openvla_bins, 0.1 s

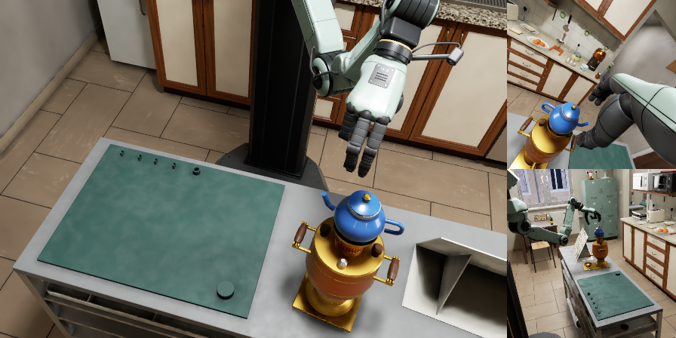R 205 -30 840, -11 79 61, -48 49 -73, 79, tips 19 8 149, 31 106 150, 8 106 150, -13 48 80. Base. Camera 1093, 4 -64 -77

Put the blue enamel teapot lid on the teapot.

127 123 133 124 125 129 218 128 124 128 128 131 128 128 131 128 128 128 128 128 128 128
